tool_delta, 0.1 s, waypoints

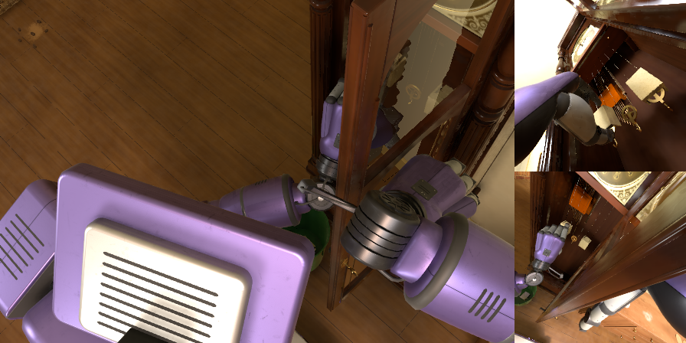R 183 1049 375, 0 100 0, 70 0 72, 168, tips 26 -18 216, 37 182 218, 7 183 219, -22 184 213, -49 181 180. L 209 1252 819, 49 1 87, -1 100 -1, 57, tips 27 -24 218, 26 -139 220, 11 -76 130, -17 -70 116, -37 -68 104. Camera 2264, -9 91 41, 100 10 0

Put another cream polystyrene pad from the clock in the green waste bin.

R499500499500500500500 L502500503499501500494t499496500i500505500m500500499r500499499l501501499
